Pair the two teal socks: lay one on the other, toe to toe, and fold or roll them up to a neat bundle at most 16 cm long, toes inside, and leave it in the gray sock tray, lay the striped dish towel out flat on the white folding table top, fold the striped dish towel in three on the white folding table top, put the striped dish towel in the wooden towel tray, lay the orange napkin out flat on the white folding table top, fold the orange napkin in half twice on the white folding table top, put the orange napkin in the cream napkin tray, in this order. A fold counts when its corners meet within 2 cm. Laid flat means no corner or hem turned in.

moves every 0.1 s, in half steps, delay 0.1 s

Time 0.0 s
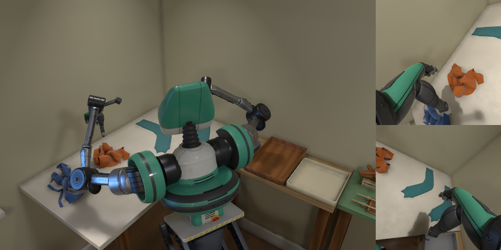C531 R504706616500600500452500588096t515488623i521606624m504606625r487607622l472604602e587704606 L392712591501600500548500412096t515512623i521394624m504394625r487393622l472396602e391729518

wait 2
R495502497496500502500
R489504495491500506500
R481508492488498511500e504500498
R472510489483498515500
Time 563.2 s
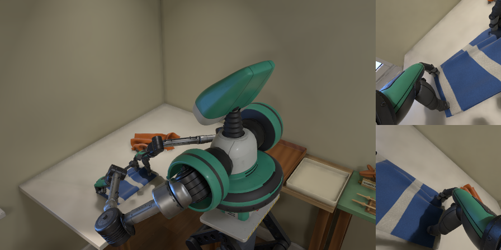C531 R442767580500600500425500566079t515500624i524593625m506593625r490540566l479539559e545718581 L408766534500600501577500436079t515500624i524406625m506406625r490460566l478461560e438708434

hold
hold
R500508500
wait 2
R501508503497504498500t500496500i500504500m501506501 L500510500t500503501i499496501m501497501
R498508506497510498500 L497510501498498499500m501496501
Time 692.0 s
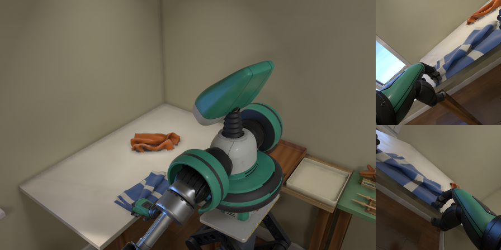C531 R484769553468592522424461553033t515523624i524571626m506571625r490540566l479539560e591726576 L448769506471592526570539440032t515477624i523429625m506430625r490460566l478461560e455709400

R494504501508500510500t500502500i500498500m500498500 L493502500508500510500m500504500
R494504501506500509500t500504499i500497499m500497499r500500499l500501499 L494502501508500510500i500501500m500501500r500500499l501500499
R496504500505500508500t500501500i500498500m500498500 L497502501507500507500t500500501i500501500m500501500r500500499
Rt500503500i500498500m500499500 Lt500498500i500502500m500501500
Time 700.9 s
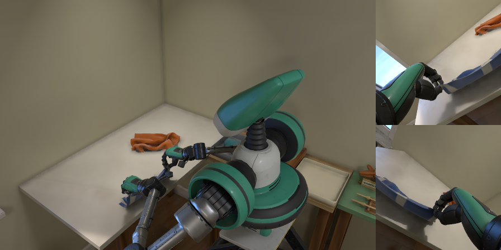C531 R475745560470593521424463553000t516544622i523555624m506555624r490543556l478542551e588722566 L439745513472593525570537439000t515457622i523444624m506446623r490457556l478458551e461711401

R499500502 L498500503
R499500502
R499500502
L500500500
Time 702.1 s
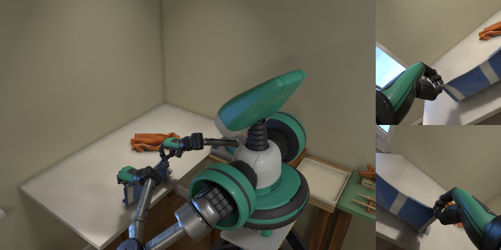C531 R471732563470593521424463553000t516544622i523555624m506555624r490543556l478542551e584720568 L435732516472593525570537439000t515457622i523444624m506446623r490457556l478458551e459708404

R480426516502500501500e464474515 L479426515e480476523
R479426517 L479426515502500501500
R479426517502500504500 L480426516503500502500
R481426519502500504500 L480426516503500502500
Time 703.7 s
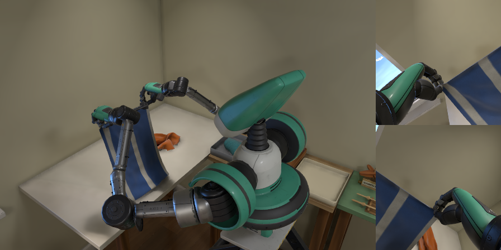C531 R450667580459587528429451549000t516544622i523555624m506555624r490543556l478542551e551691573 L413668532463587532566549443000t515457622i523444624m506446623r490457556l478458551e447685431

R473438523504500505500 L473438520
R475446520 L475444517504500505500
R479458515502500504500 L481456514
R483470511 L486470510
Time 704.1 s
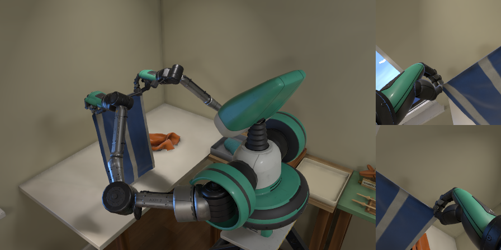C531 R445657584458586529429448549000t516544622i523555624m506555624r490543556l478542551e546685572 L408657536461585535564552444000t515457622i523444624m506446623r490457556l478458551e447680437

R494482506 L494484506
R499494502 L499494502502500501500
hold
hold
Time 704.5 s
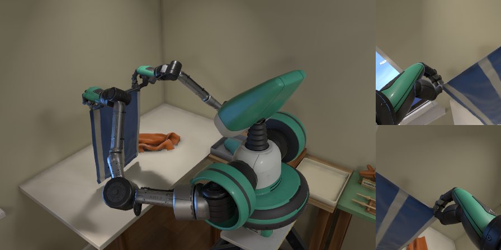C531 R443654585457585530430447548000t516544622i523555624m506555624r490543556l478542551e544682571 L407654537461585535564553444000t515457622i523444624m506446623r490457556l478458551e447678439

hold
hold
hold
hold
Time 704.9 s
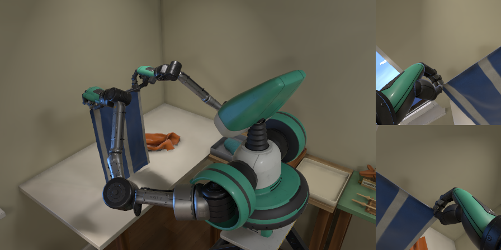C531 R443654585457585530430447548000t516544622i523555624m506555624r490543556l478542551e544682571 L407654537460585535564553444000t515457622i523444624m506446623r490457556l478458551e447678439

hold
hold
hold
hold
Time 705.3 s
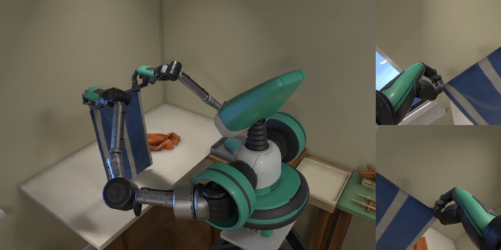C531 R443654585457585530430447548000t516544622i523555624m506555624r490543556l478542551e545682571 L407654537460585535564553444000t515457622i523444624m506446623r490457556l478458551e447678439

hold
hold
hold
hold
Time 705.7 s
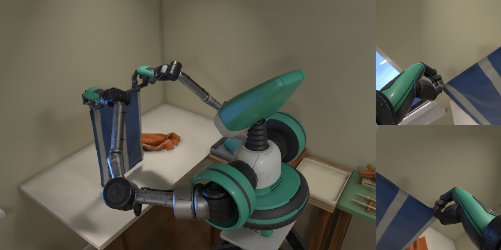C531 R443654585457585530430447548000t516544622i523555624m506555624r490543556l478542551e545682571 L407654537460585535564553444000t515457622i523444624m506446623r490457556l478458551e447678439

hold
hold
hold
hold
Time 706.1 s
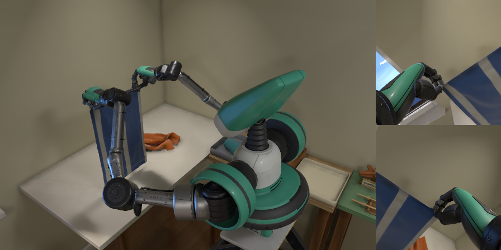C531 R443654585457585530430447548000t516544622i523555624m506555624r490543556l478542551e545682571 L407654537460585535564553444000t515457622i523444624m506446623r490457556l478458551e447678439

hold
hold
hold
hold
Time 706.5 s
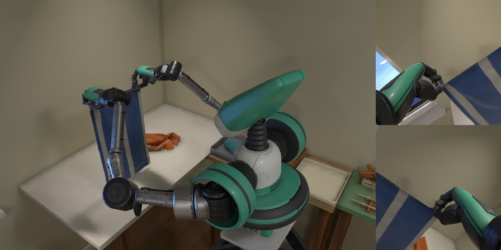C531 R443654585457585530430447548000t516544622i523555624m506555624r490543556l478542551e544682571 L407654537460585535564553444000t515457622i523444624m506446623r490457556l478458551e447678439

hold
hold
hold
hold
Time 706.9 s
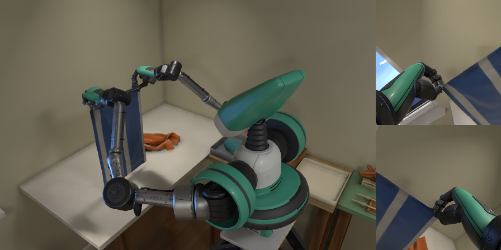C531 R443654585457585530430447548000t516544622i523555624m506555624r490543556l478542551e544682571 L407654537460585535564553444000t515457622i523444624m506446623r490457556l478458551e447678439

hold
hold
hold
hold
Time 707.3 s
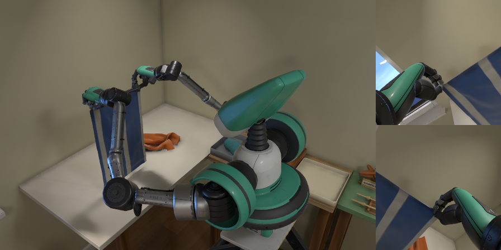C531 R443654585457585530430447548000t516544622i523555624m506555624r490543556l478542551e544682571 L407654537460585535564553444000t515457622i523444624m506446623r490457556l478458551e447678439

hold
hold
hold
hold
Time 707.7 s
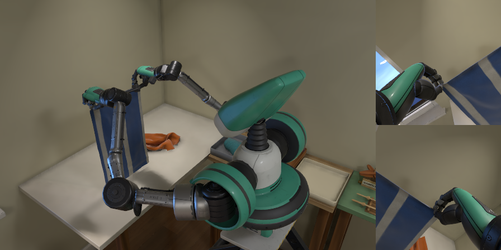C531 R443654585457585530430447548000t516544622i523555624m506555624r490543556l478542551e544682571 L407654537460585535564553444000t515457622i523444624m506446623r490457556l478458551e447678439

hold
hold
hold
hold
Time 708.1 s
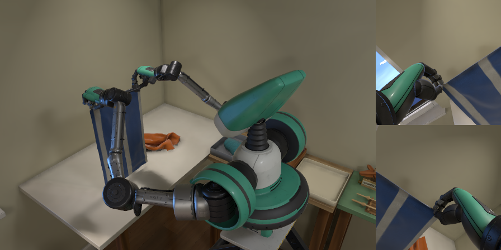C531 R443654585457585530430447548000t516544622i523555624m506555624r490543556l478542551e544682571 L407654537460585535564553444000t515457622i523444624m506446623r490457556l478458551e447678439

hold
hold
hold
hold
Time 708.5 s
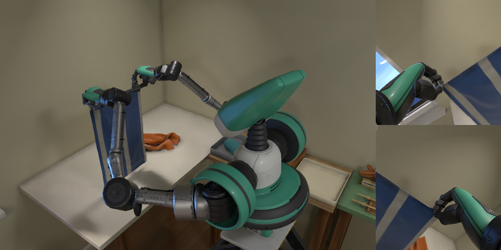C531 R443654585457585530430447548000t516544622i523555624m506555624r490543556l478542551e544682571 L407654537460585535564553444000t515457622i523444624m506446623r490457556l478458551e447678439

hold
hold
hold
hold
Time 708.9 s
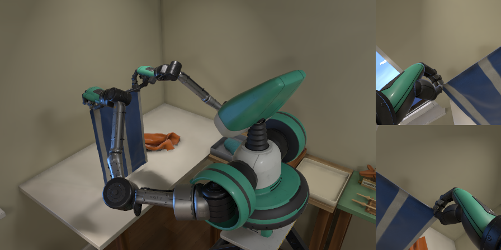C531 R443654585457585530430447548000t516544622i523555624m506555624r490543556l478542551e544682571 L407654537460585535564553444000t515457622i523444624m506446623r490457556l478458551e447678439

hold
hold
hold
hold
hold
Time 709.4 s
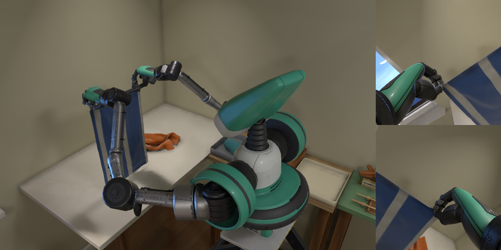C531 R443654585457585530430447548000t516544622i523555624m506555624r490543556l478542551e544682571 L407654537460585535564553444000t515457622i523444624m506446623r490457556l478458551e447678439

hold
hold
hold
hold
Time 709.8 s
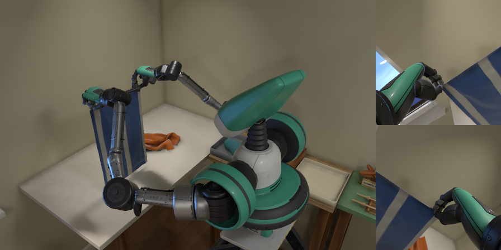C531 R443654585457585530430447548000t516544622i523555624m506555624r490543556l478542551e544682571 L407654537460585535564553444000t515457622i523444624m506446623r490457556l478458551e447678439

hold
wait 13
R510496492 L509496494
R519492486 L516494486
R527490480 L526492479
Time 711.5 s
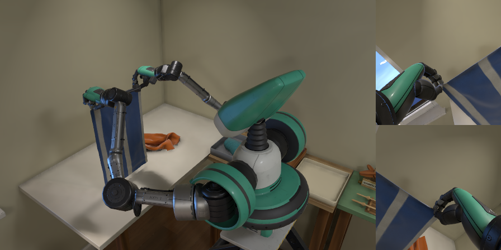C531 R445653584456585530430447548000t516544622i523555624m506555624r490543556l478542551e545683571 L408653536460585535564553444000t515457622i523444624m506446623r490457556l478458551e447678438

R534490474e513498509 L532490476498498499500
R535492472498502499500 L535492472
R535494472 L535494472498500499500
R535496472499500497500 L534498474
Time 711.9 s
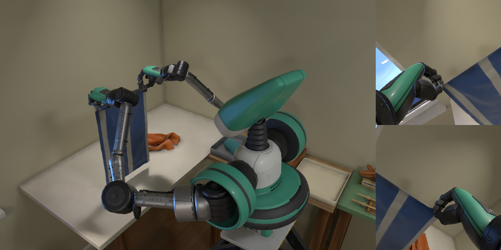C531 R452652579457585530431447549000t516544622i523555624m506555624r490543556l478542551e547683573 L415652531460585534565553445000t515457622i523444624m506446623r490457556l478458551e447678436

R535496472 L534496474498500499500e498496482
R536498473 L535498472
R538498470498500499500 L537498469498500496500
R540500468 L540500468
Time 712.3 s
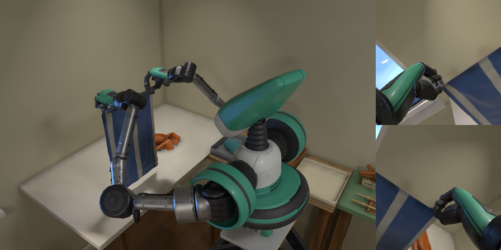C531 R459651573457585530430448549000t516544622i523555624m506555624r490543556l478542551e550684574 L422652525461585534565552444000t515457622i523444624m506446623r490457556l478458551e446679432

R537502469499500497500 L538502470
R535504472 L535504472
R531506475498500496500 L532506476498500499500
R525514480 L526516481
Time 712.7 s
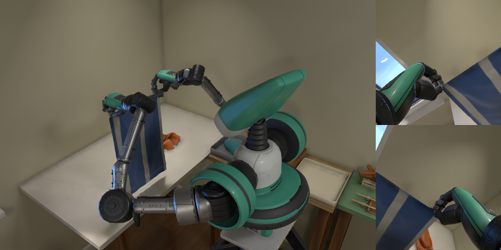C531 R467652566458586529430449549000t516544622i523555624m506555624r490543556l478542551e551685575 L430652519462586534566551444000t515457622i523444624m506446623r490457556l478458551e446680428

R518524488 L519526486
R506530499 L505532496497500498500
R493530507499500497500 L490528508
R477528516498500496500 L478526519498500496500
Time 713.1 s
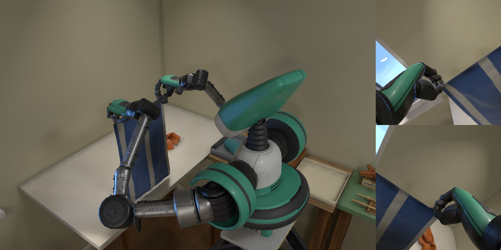C531 R470657564459587529429450550000t516544622i523555624m506555624r490543556l478542551e554689575 L433658517462587532566550443000t515457622i523444624m506446623r490457556l478458551e446682425

R468524524 L469524525498500496500
R464524529497500498500e500504500 L464524527
R465524528 L464522527498500499500e500502504
R468522524499500497500 L468522524498500499500
